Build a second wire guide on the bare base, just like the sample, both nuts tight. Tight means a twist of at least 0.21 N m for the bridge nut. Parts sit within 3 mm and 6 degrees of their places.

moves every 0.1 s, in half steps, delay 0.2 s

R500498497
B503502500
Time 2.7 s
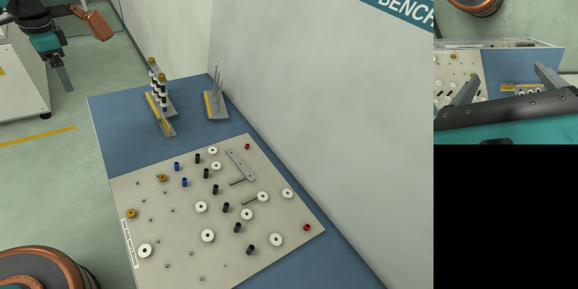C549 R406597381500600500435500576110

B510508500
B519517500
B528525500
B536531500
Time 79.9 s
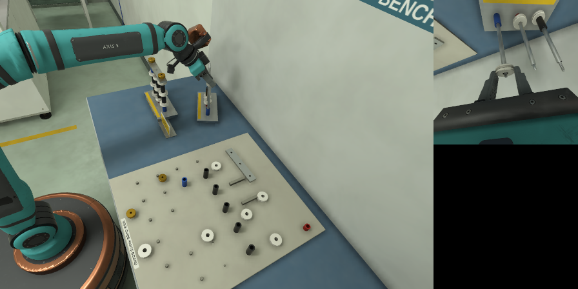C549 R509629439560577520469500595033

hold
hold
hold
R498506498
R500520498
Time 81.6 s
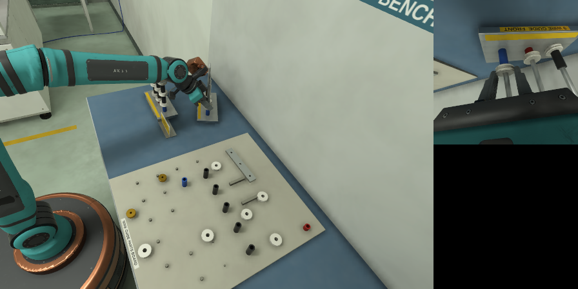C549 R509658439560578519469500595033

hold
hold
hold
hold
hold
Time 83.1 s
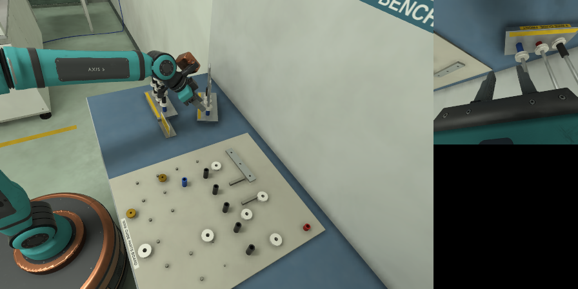C549 R501645423561577517474500597043

R518474357498516500500
R517494355500516500496
R518512354500518500500
R517526355500516500497
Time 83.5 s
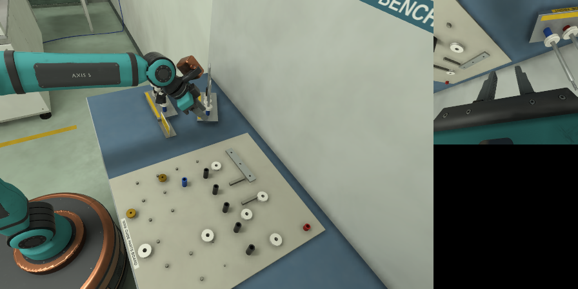C549 R504638401562578512481500598033

R517540361498516500500
R515548366498514498500
R514554378498512498500
R510554392498510498500
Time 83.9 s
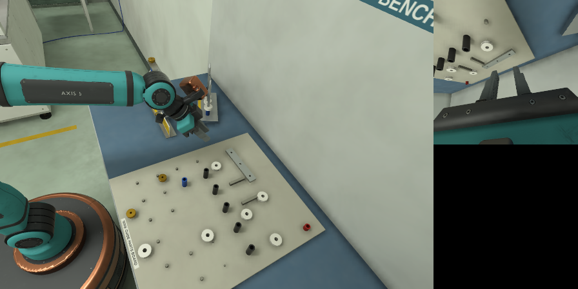C549 R507643379562578507490499599030

R508548419
R504538444498504500497
R501522469500502500497
R500510484500502500500
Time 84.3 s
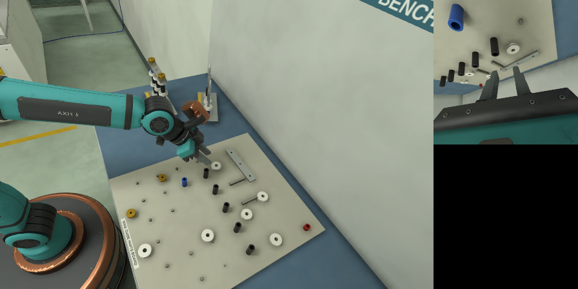C549 R509652362563578504494500600027

R499502494
hold
hold
hold
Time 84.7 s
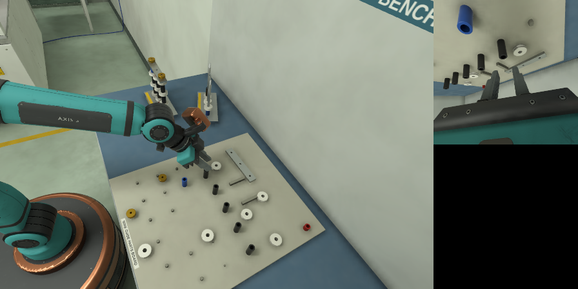C549 R510654360563578503495500600027

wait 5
R496498501
hold
hold
R498496500
hold
hold
R498508500
R498520500
R498540500
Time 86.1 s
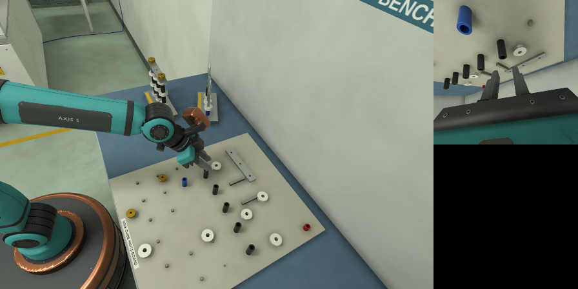C549 R510653360563578503495500600027

R498554499
R498554499
R496544499
R498528500
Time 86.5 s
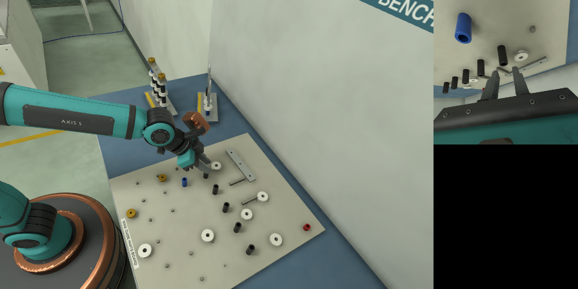C549 R510659360563578503495500600027

R498516500
R498508500
hold
hold
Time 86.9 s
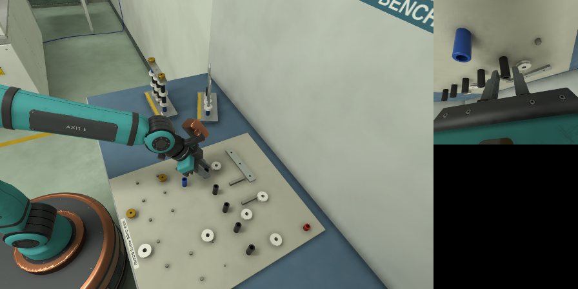C549 R510665360563578503495500600027

R498498499500500500473
hold
hold
hold
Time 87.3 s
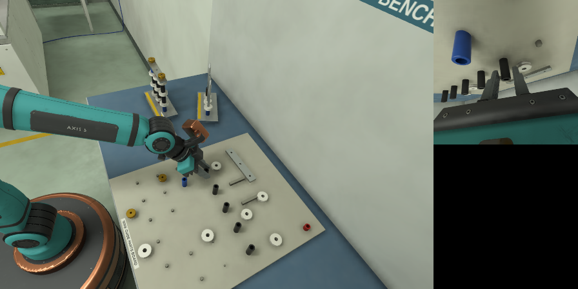C549 R510666360563578503495500600027

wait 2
R498484500
R497470503
R497442515
R497422532
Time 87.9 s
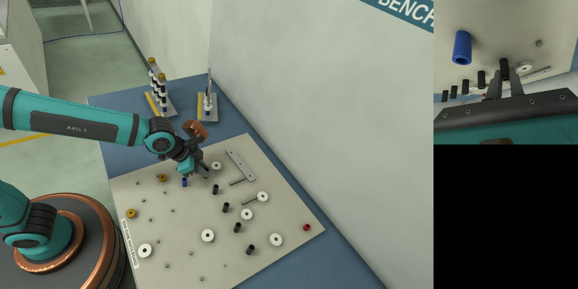C549 R510665360563578503495500600016

R496410561
R497408587
R495410606
R498412616
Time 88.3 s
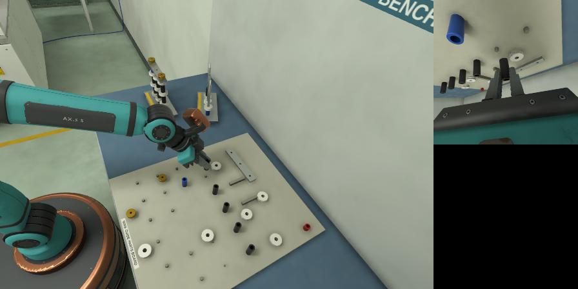C549 R509654366563578503496500600016

R497412618
R497412618
R495412619
R495412619
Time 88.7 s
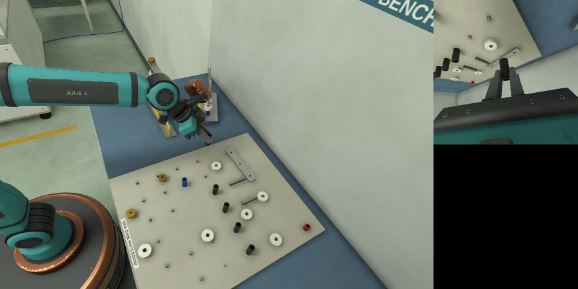C549 R509640384562578503496500600016

R495414619
R497416618
R495422621
R496430625
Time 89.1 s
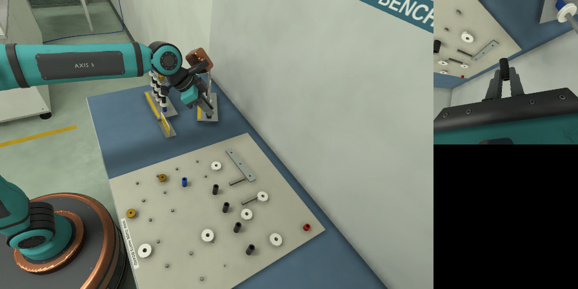C549 R509628400563578503496500600016

R496444631
R496458633
R496476633
R496492631
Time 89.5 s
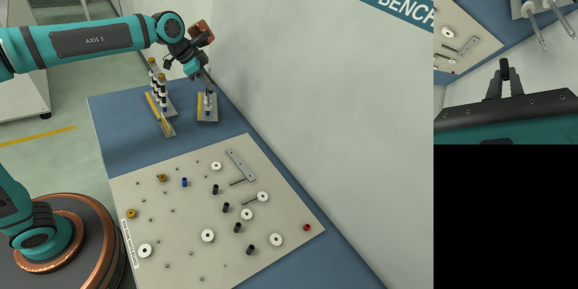C549 R509616422562578503496500600016

R496508625
R496518614
R496522590
R497520563
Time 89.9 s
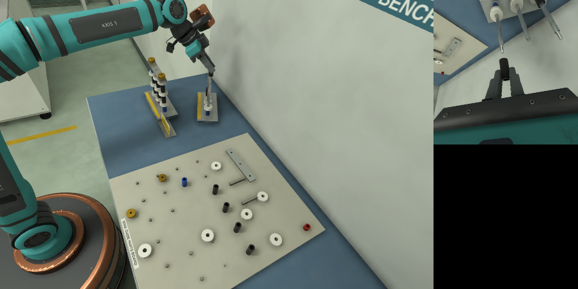C549 R508615443562578503496500600016

R498512532
hold
hold
R498498500
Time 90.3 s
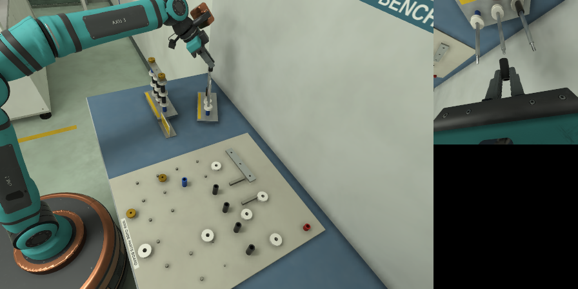C549 R508618453563578503496500600016

hold
hold
R500506498
R500516498
R500528498
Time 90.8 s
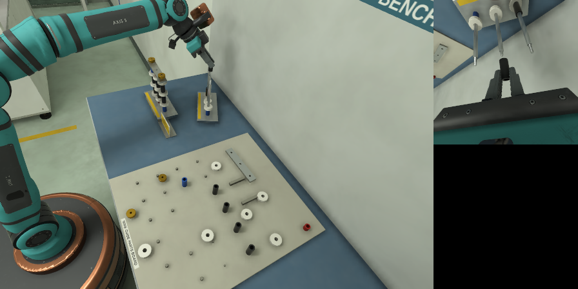C549 R508619454563578503495500600016

R498534499
R498532499
R498524499
R498514499
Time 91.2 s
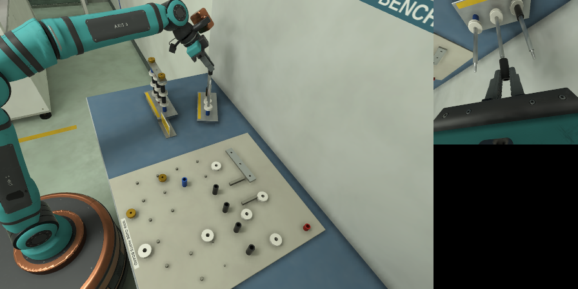C549 R508623454563578503495500600016

hold
hold
hold
R498508499
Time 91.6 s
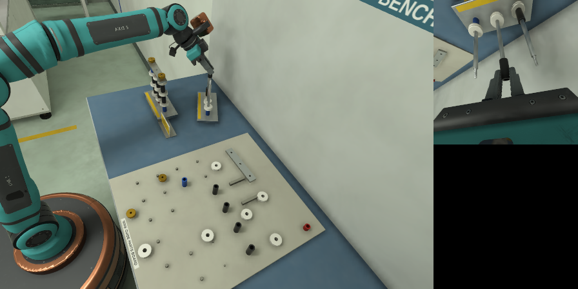C549 R508626454563578503495500600016

R498522499
R500546498
R500568498
R500588498
R498598499
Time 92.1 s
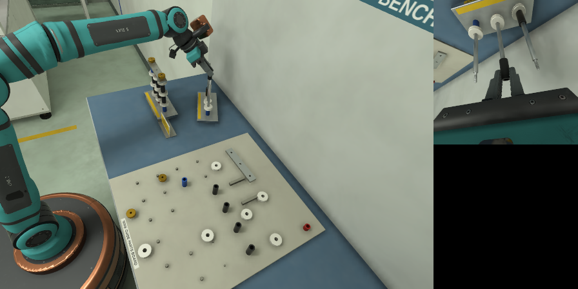C549 R508629454563578503495500600016

R498600499
R498594499
R498576499
R498554499
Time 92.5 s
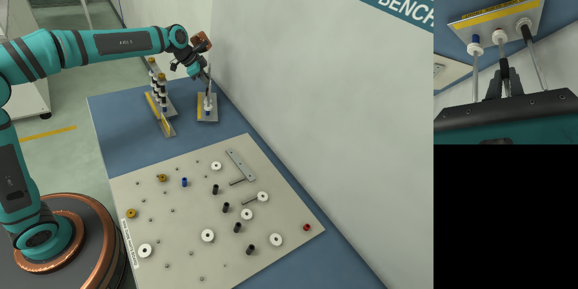C549 R508644454563578503495500600016

R498532499
R500516498
hold
R500502498500500500510
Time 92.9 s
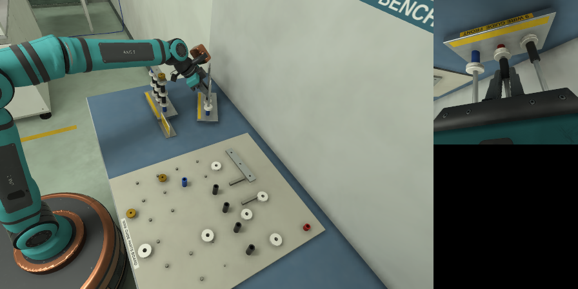C549 R508655454563578503495500600016

R498498499500500500509
R498498499
hold
hold
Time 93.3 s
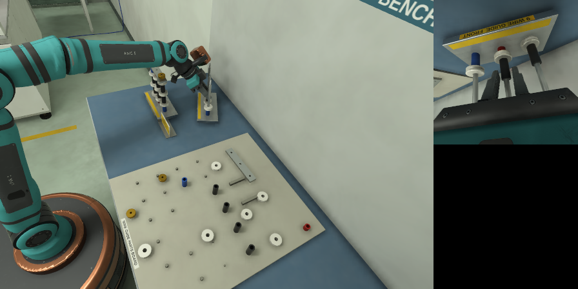C549 R508656454563578503495500600026

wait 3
R500498498
hold
hold
R500484498
R500466498
R500432498
R500402498
R498374499
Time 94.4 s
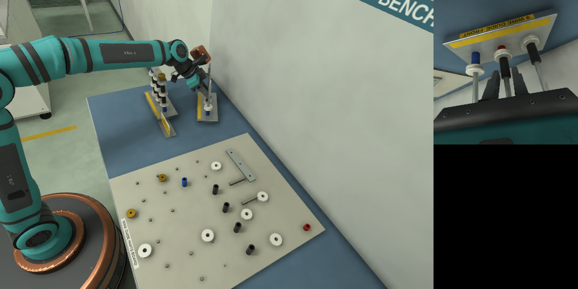C549 R508653454563578503495500600025

R497360497
R500356492
R501364479
R506396447
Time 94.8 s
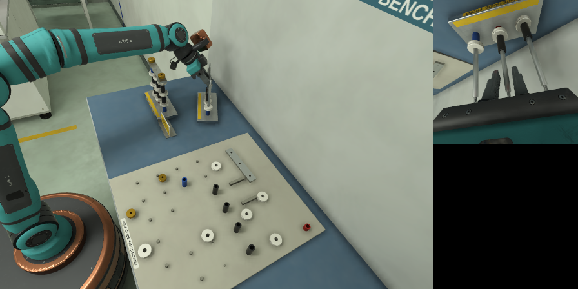C549 R508634453563578503495500600025

R509432411
R515466377
R517490358500500498503
R517510352
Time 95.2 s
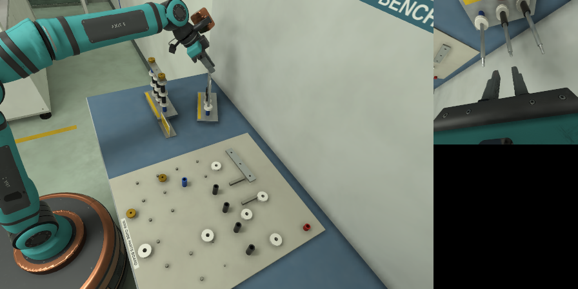C549 R509620447562578503495500600025

R516524352
R514540355
R514550359500500500507
R513564363
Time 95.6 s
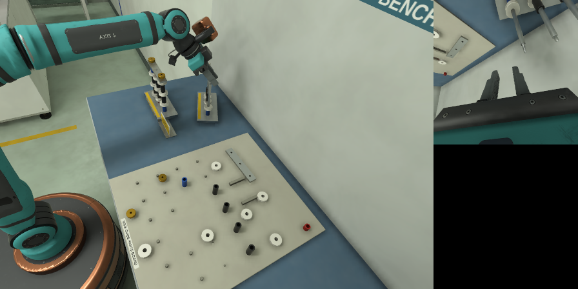C549 R512621422563578503495500600028

R512574370498502500504
R512586376
R511594382498502500505
R512598388500500500500
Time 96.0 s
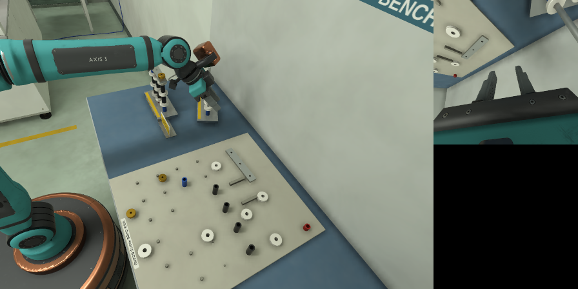C549 R515629403563578504495500600039

R511600392
R508596399
R507588408
R505570427
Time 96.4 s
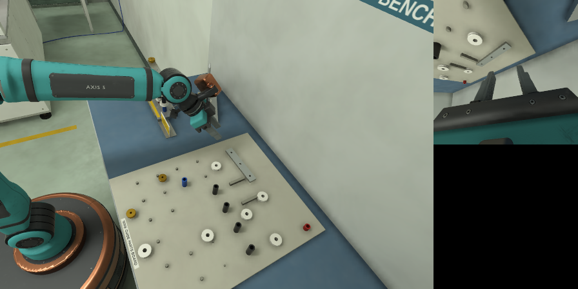C549 R517645385563578503495500600044

R502550448498502500503
R501528471
hold
R499500494500500500500
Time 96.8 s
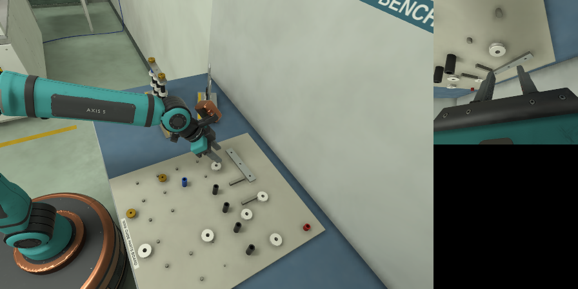C549 R518658372563578503495500600047

R498498499
hold
hold
hold
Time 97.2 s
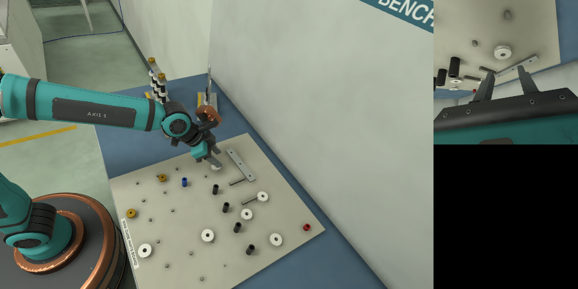C549 R519659370563578503495500600047

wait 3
R496496501
hold
hold
R496506501
R498516500
R498534500
R498546500
R498546500
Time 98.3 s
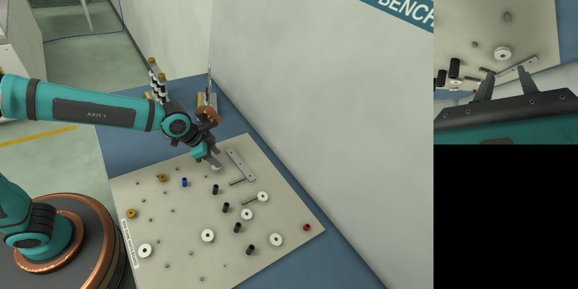C549 R518660370563578503495500600047

R498538500
R496524501
R496514499
hold
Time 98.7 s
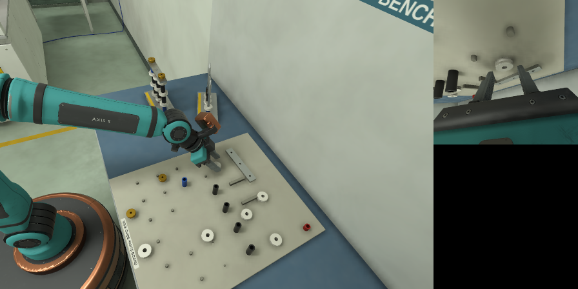C549 R519668371563578503495500600047

hold
R498498500
R498498500500500500460
R498498500500500500460
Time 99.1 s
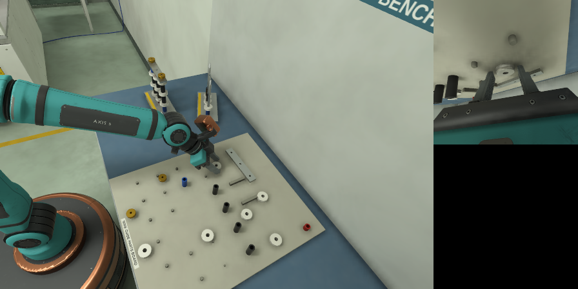C549 R518670370563578503495500600047

R498498500500500500464
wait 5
R498484500
R499468502
R496440517
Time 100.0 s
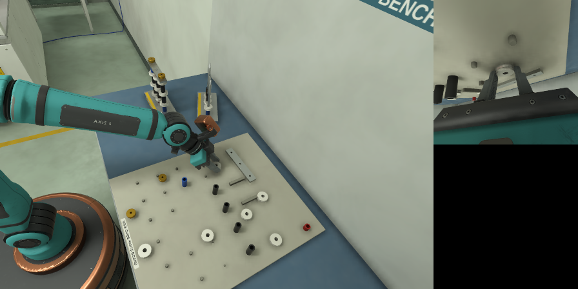C549 R518670371563578503495500600035

R493418537
R490406566
R488404592
R485408613
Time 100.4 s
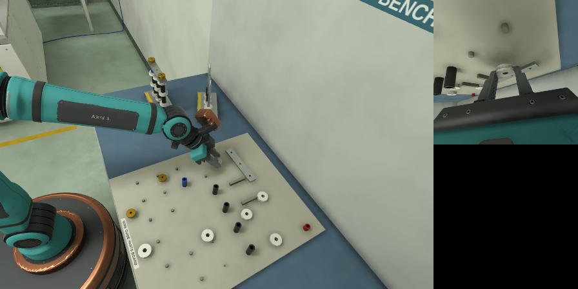C549 R518663373562578503495500600035

R485410621
R484410624
R482410622
R482410622
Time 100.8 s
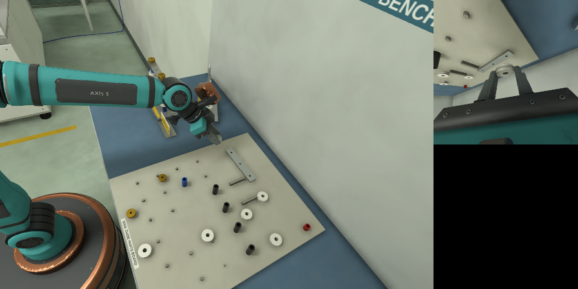C549 R517648389562578502496500600035

R482410622
R484412624
R484412624
R485416626
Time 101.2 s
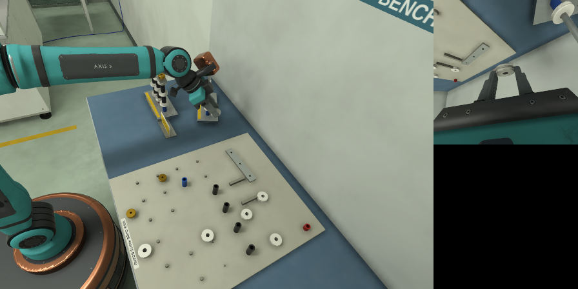C549 R514633411562578502496500600035

R483424628
R482438633
R481454637
R482472639
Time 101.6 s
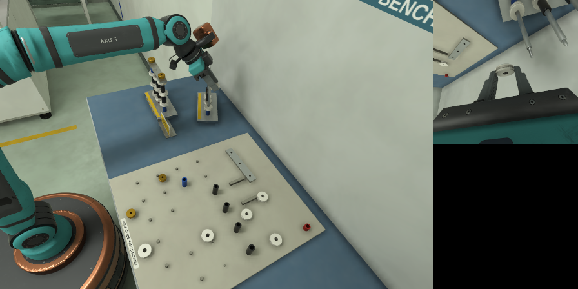C549 R512620431562578502496500600035

R483488636
R484506630
R485516619
R487520594
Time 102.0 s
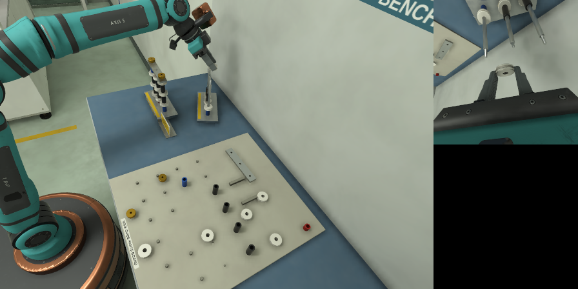C549 R509616453562578502496500600035

R490520565
R494514534
hold
hold
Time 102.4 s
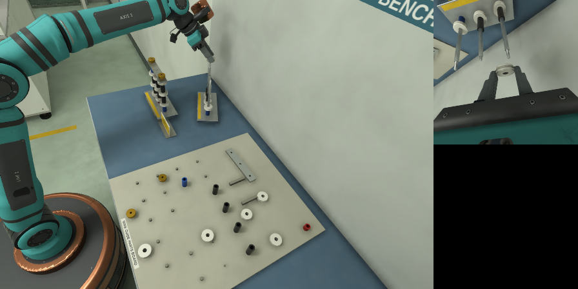C549 R508619467562578502496500600035

R498498499
hold
hold
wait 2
R501496496
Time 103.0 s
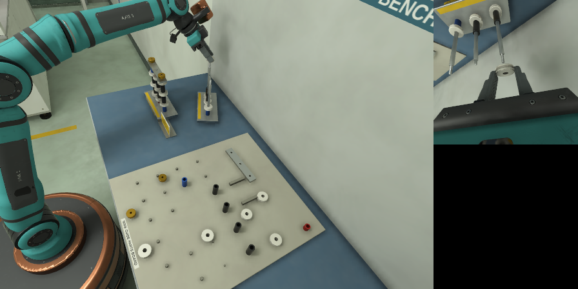C549 R507620469562578503495500600035

hold
hold
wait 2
R498506499
R498514499
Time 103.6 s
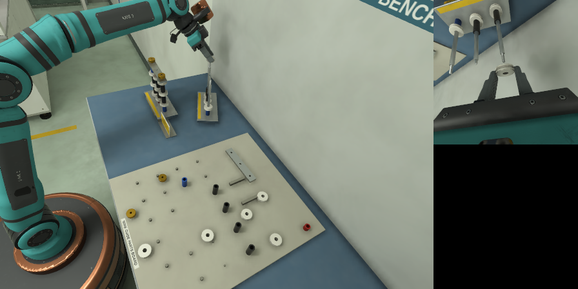C549 R507620469562578503495500600035

R500526498
R500534498
R499538496
R497536497
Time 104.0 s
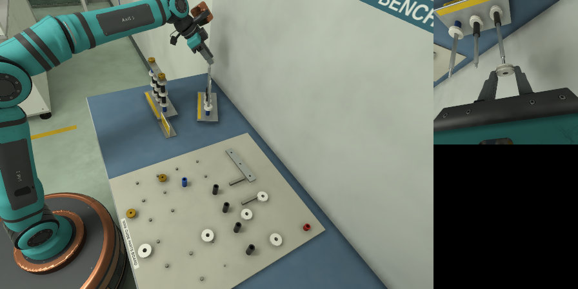C549 R507624469563578503495500600035

R497528497
R498520499
R500512498
hold
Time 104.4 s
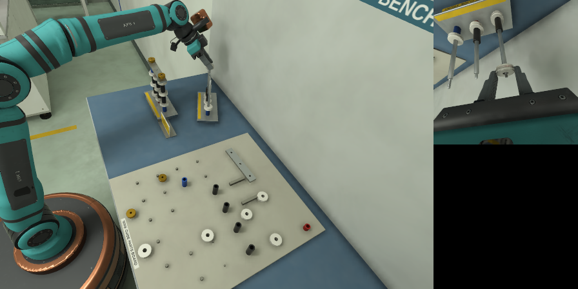C549 R507629468563578503495500600035

hold
hold
hold
R500510498
R500524498
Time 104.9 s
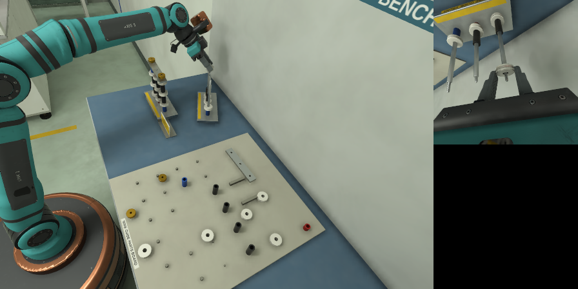C549 R507630468562578503495500600035

R500552498
R500576498
R498594499
R498598499
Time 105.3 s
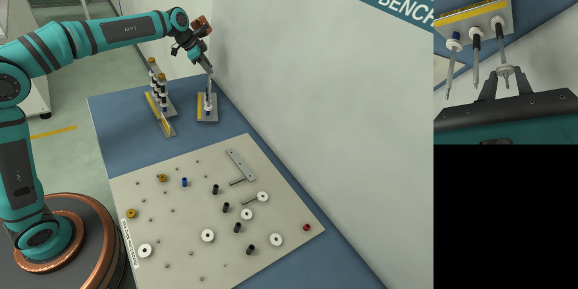C549 R507637468562578503495500600035

R497582497
R497560497
R500536498
R500520498
